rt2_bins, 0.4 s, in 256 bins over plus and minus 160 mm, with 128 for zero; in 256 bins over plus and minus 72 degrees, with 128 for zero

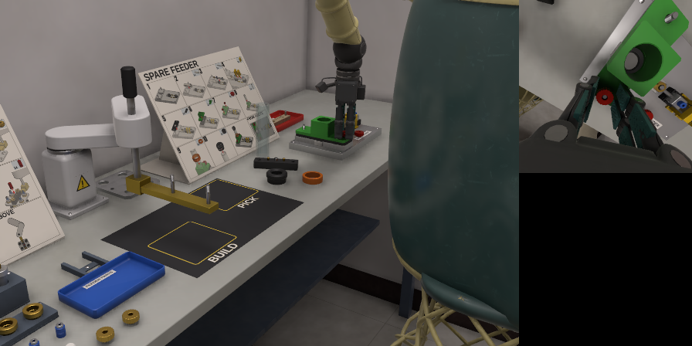R 521 -494 921, 0 0 -100, 33 -94 0, 33. Base. Camera -132 960 1449, 50 -78 -38, -84 -54 0

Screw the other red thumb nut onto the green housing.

0 127 128 156 128 128 129 181 128 128 128
